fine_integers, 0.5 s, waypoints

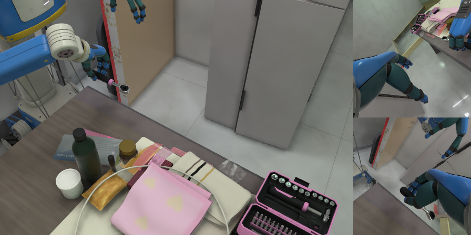R 539 -121 118, 0 1 -100, -5 100 1, 15, tips 16 31 124, 22 61 125, 5 61 126. L 504 79 220, 0 0 -100, -100 0 0, 96, tips 15 9 124, 21 -102 125, 4 -103 125. Base. Camera 1206 -658 837, -37 55 -75, 83 56 0
53931,-12068,11850,788,-31389,-82,1528,1561,3078,12391,2174,6081,12483,481,6131,12562,50406,7868,21956,22164,-22240,39,9600,1531,929,12384,2108,-10223,12521,412,-10321,12540,0,0,0

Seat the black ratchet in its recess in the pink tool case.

54075,-12206,14093,-147,-31061,-2717,53,1866,6090,11181,2017,4211,11711,494,4742,11869,51328,7150,22631,20817,-22761,2323,5087,1535,-1424,12465,2104,-7733,12537,417,-7862,12539,0,0,0
